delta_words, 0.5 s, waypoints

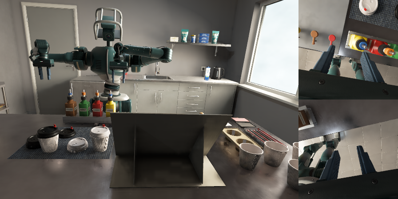R -675 205 1138, 0 100 0, -100 0 -7, 36. L -189 198 1101, 2 96 -27, -100 0 -7, 54. Base. Camera 467, 1 27 96, 100 -5 0

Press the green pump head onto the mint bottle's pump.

R right 0 tipaway 0 L right 148 down 14 away 5 tipaway 6 B500500500
